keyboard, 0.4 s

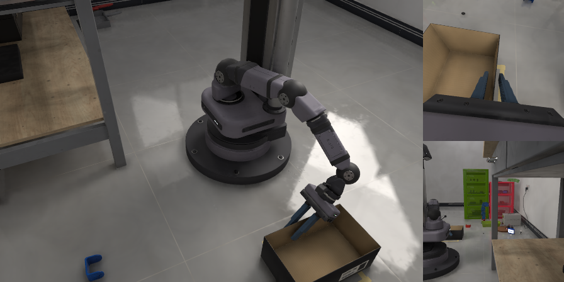R 274 1003 686, -58 77 -27, -43 0 90, 30. Camera 1073, 0 66 76, 100 0 0

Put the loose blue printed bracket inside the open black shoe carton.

> a1 r16 w1 z15
